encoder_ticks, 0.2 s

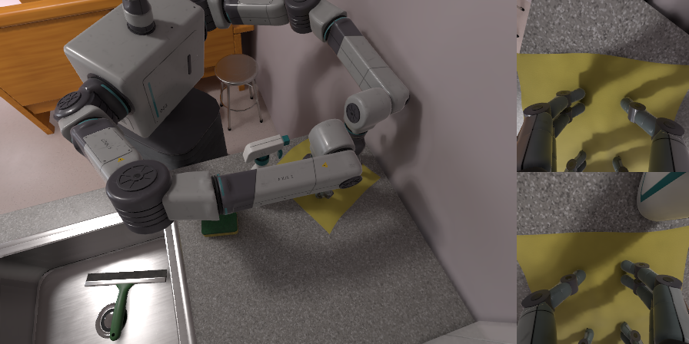R joints 119 24 -108 71 -72 84 63, 646 -81 927, -2 1 -100, -95 32 2, 49, tips 0 -33 145, 12 33 147, -12 33 147. L joints 117 12 -109 55 -69 86 21, 686 39 927, -1 0 -100, 95 -32 -1, 50, tips 0 34 145, 12 -33 147, -12 -33 147. Torso joints 162. Camera 663 -423 1602, -23 41 -88, 88 47 -1
3404,2315,818,2851,1234,3006,2761,49,0,-33,145,12,33,147,-12,33,147,3384,2188,806,2671,1258,3021,2282,50,0,34,145,12,-33,147,-12,-33,147,162

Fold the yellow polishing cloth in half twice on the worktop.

3404,2316,815,2854,1228,3002,2759,40,0,-29,146,12,28,147,-12,29,147,3380,2184,803,2663,1258,3024,2279,41,0,30,146,12,-28,147,-12,-28,147,162
